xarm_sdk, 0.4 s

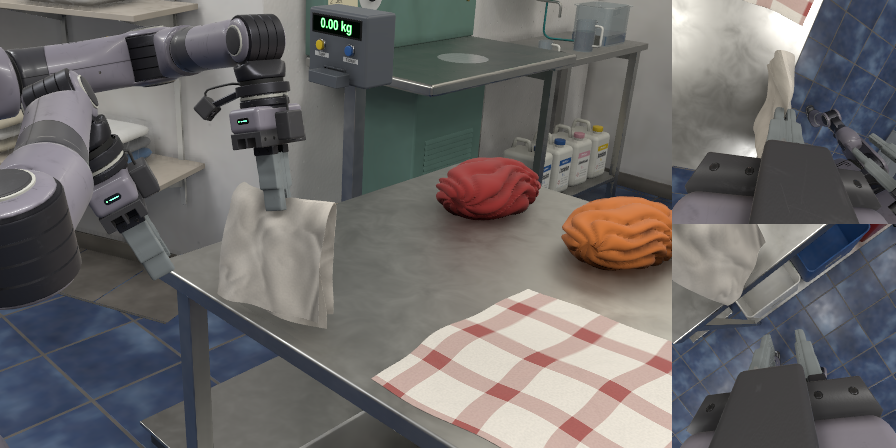R 368 52 1004, 39 14 -91, 34 -94 1, 30. L 499 179 1032, 15 -26 -95, -52 -84 14, 3. Camera 589 -759 1403, -1 92 -39, 100 2 2
right.set_servo_cartesian([368.2, 52.4, 1003.7, 179.7, -24.7, 20.0])
right.set_gripper_position(272)
left.set_servo_cartesian([498.9, 179.0, 1031.8, 171.6, -15.3, -29.6])
left.set_gripper_position(24)

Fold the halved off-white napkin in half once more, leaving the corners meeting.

left.set_servo_cartesian([499.0, 178.9, 1031.8, 171.5, -15.3, -29.6])
left.set_gripper_position(0)
